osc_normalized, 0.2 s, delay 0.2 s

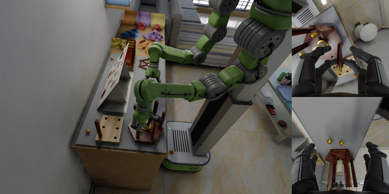R 406 13 926, 2 43 -90, -100 4 0, 126, tips 19 -74 147, 18 74 147, -18 74 147, -18 -74 147. L 454 321 976, 1 2 -100, 53 85 2, 47, tips 18 31 147, 18 -31 146, -18 -12 141, -18 13 142. Base. Camera 475 736 1645, -4 -68 -74, -100 -3 8

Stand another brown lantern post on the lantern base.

[0.000, 0.000, 0.000, 0.000, 0.000, 0.000, -1.00, 0.000, 0.000, 0.000, 0.000, 0.000, 0.000, 0.000, 0.000, 0.000, 0.000, 0.000, 0.000, 0.000, 0.000, 0.000, 0.000, 0.000, 0.000, 0.26, 0.000, 0.000, 0.000, 0.000, 0.000, 0.000, 0.000, -0.108, 0.030, 0.000, 0.110, 0.031, 0.000, 0.000, 0.000]
